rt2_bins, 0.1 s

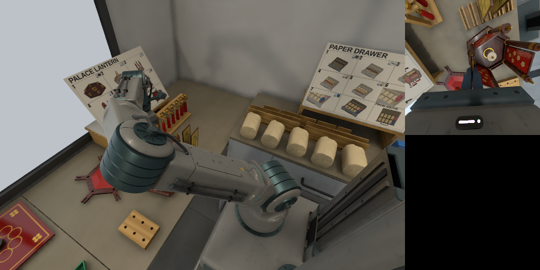R 542 -26 1010, 0 0 -100, -96 27 0, 3. Base. Camera 101 339 1525, 34 -63 -70, -87 -49 1

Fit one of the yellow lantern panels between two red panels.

0 128 128 127 128 128 128 254 128 128 128
